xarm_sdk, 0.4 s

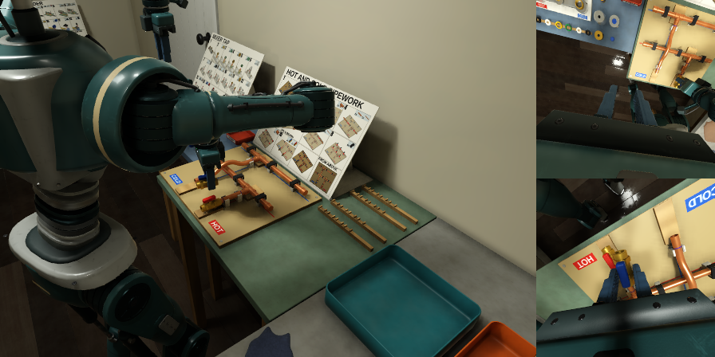R 314 -93 92, 0 0 -100, 62 79 0, 26. L 444 151 363, 0 0 -100, -40 -92 0, 30. Base. Camera -301 -658 683, 70 43 -58, 53 -85 1
right.set_servo_cartesian([314.0, -92.5, 91.7, -179.7, 0.0, 141.8])
right.set_gripper_position(198)
left.set_servo_cartesian([443.8, 150.7, 363.1, -179.9, -0.1, -23.5])
left.set_gripper_position(234)
base.move(0.0, 0.0, 0.0)

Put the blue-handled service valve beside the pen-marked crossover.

right.set_servo_cartesian([315.6, -29.7, 82.9, -180.3, -0.2, 151.1])
right.set_gripper_position(0)
left.set_servo_cartesian([443.7, 150.9, 363.0, -180.0, -0.1, -23.6])
